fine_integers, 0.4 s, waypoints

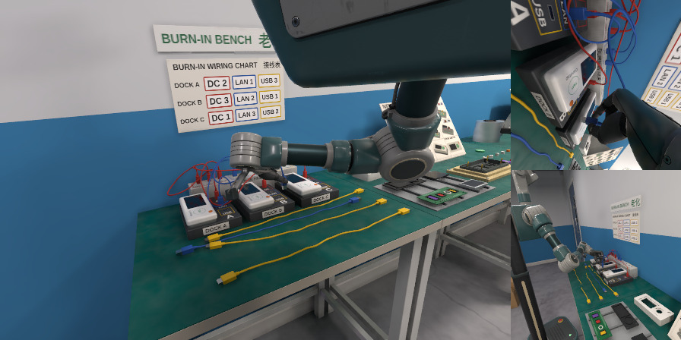R 428 -288 97, -26 -77 -58, 95 -30 -2, 1, tips 15 36 124, 16 60 125, 7 45 63, -10 43 56, -22 42 51. Base. Camera -6 211 345, 70 -64 -31, -69 -72 -7
42774,-28799,9707,19372,14360,-10132,117,1524,3613,12380,1566,5979,12484,681,4480,6293,-1039,4316,5598,-2190,4155,5085,0,0,0

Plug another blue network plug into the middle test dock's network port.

46586,-29569,8747,19556,14278,-9668,0,1573,4359,12162,1693,5196,12203,676,4486,6326,-1076,4281,5555,-2137,4127,5147,3,1,2
